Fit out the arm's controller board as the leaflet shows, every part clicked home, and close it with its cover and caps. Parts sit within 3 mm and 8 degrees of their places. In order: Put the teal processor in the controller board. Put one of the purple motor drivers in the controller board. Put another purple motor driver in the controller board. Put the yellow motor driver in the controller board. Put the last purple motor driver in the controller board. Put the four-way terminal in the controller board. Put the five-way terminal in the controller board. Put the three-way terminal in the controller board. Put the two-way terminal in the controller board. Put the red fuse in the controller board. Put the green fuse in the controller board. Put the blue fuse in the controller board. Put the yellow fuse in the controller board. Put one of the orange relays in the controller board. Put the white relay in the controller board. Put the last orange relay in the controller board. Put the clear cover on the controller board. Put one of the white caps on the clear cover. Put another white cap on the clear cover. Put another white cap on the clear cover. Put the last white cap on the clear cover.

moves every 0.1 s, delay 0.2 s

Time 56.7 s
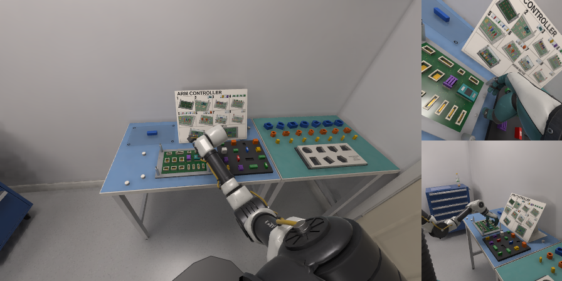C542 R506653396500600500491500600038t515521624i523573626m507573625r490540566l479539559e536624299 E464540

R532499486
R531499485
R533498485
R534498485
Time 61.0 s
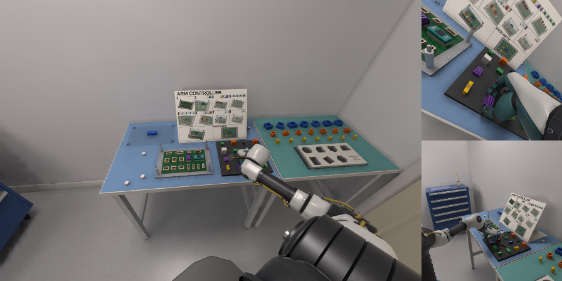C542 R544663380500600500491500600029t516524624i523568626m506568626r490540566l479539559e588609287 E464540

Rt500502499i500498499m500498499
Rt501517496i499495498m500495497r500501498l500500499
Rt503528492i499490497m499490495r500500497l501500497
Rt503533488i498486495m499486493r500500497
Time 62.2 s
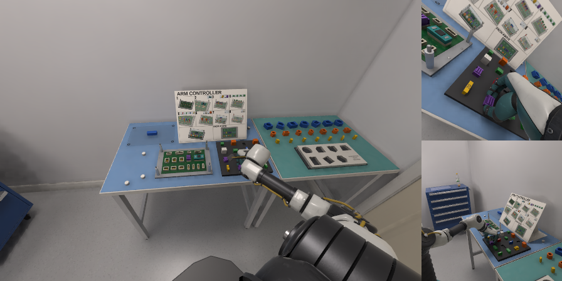C542 R544663380500600500491500600021t515527624i523563625m506563625r490540559l479539554e588609287 E464540

R500494500
R500494499
R500493499m500485493r499502499l500501499
R500493500
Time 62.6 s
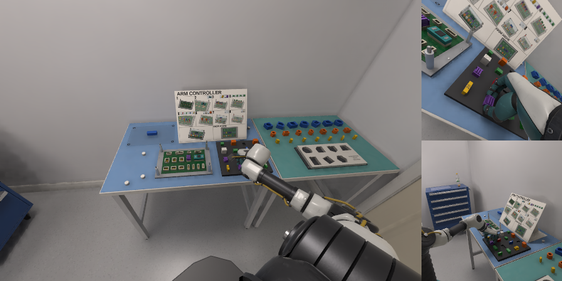C542 R544662380500600500491500600021t515527624i523563625m506563625r491541557l479541551e589608287 E464540

R499493500
R499493499
R499490499
R499485499
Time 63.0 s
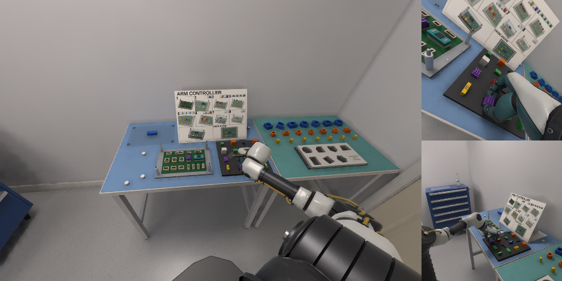C542 R544660381500600500491500600021t515527624i523563625m507563625r490542556l478542551e590606288 E464540

R497482499
R496480499
R488484501
R478489504
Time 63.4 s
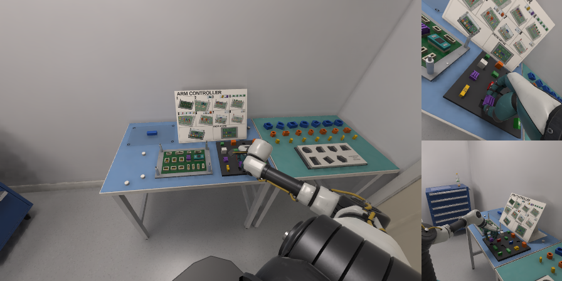C542 R544655380500600500491500600021t515527624i523563625m507563625r490542556l478542551e593601290 E464540

R469495508
R465498510
R463499511500499500500
R463499511
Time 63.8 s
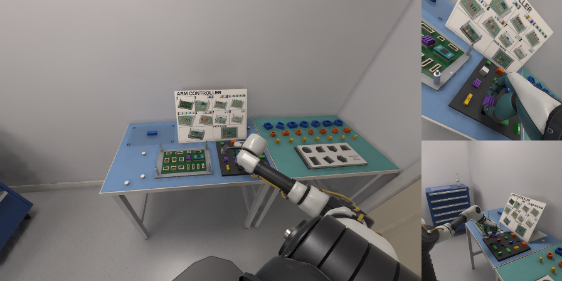C542 R536651382500600500491500600021t515527624i523563625m507563625r490542556l478542551e585609291 E464540

R464498511
R464497511
R464497510501499500500
R464498509
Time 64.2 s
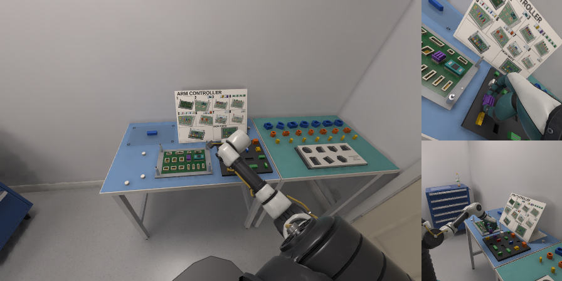C542 R522651387499600500490500599021t515527624i523563625m507563625r490542556l478542551e562622294 E464540

R464499508
R464499507500500501500
R463499504
R464498501
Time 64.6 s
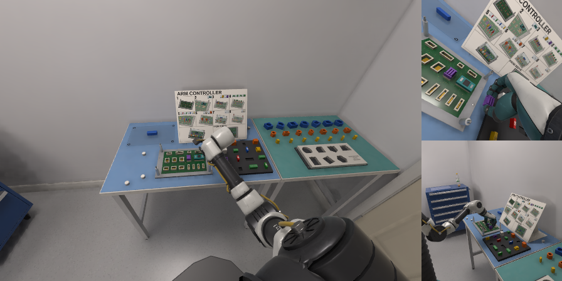C542 R508651392499600500489500599021t515527624i523563625m507563625r490542556l478542551e542625297 E464540

R463498500
R463498500
R462498500t502531488r500501500
R463497500
